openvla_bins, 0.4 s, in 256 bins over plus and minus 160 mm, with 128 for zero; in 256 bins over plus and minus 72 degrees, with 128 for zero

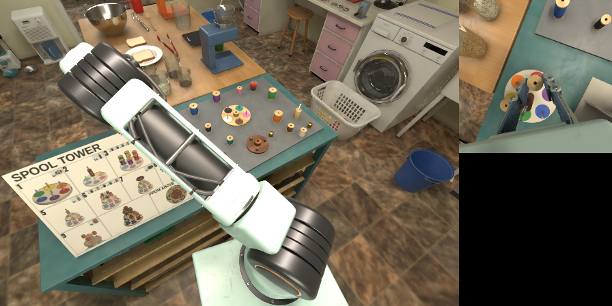R -342 -133 824, 11 34 93, 93 30 -22, 35. Base. Head -18 54. Camera 696, 0 -58 -81

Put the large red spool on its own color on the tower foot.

128 140 143 128 128 128 50 128 128 128 128 128
